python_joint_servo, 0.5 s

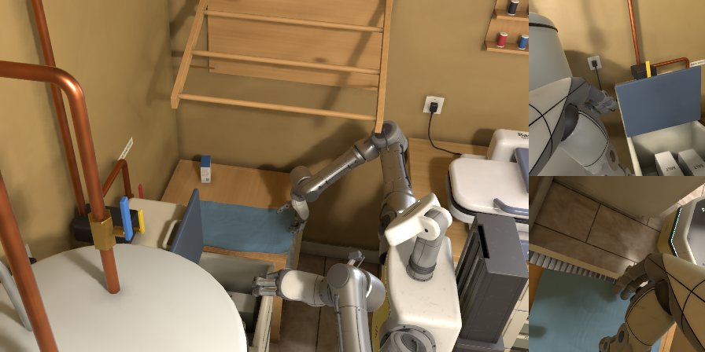R joints 22 102 -55 117 86 -50 -137, 448 -600 64, 63 -15 -76, -72 24 -65, 64, tips 12 10 134, 25 91 136, 7 91 136, -11 92 132. L joints 110 96 -48 134 -83 76 -92, 388 166 555, 34 -40 -85, -94 -12 -32, 104, tips 9 10 133, 25 -112 135, 6 -113 135, -11 -113 131. Torso joints 447. Camera 330 1039 1595, 10 -77 -63, -99 -16 4
right.servo_j([0.390, 1.787, -0.967, 2.051, 1.499, -0.876, -2.387])
right.gripper.move(0.064)
right.move_thumb(0.012, 0.010, 0.134)
right.move_index(0.025, 0.091, 0.136)
right.move_middle(0.007, 0.091, 0.136)
right.move_ring(-0.011, 0.092, 0.132)
left.servo_j([1.924, 1.676, -0.830, 2.345, -1.445, 1.335, -1.611])
left.gripper.move(0.104)
left.move_thumb(0.009, 0.010, 0.133)
left.move_index(0.025, -0.112, 0.135)
left.move_middle(0.006, -0.113, 0.135)
left.move_ring(-0.011, -0.113, 0.131)
torso.move(0.447)

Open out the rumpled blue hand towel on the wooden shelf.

right.servo_j([0.229, 1.868, -1.054, 2.127, 1.210, -0.559, -2.484])
right.move_thumb(0.012, 0.011, 0.134)
left.servo_j([1.923, 1.675, -0.831, 2.345, -1.446, 1.335, -1.611])
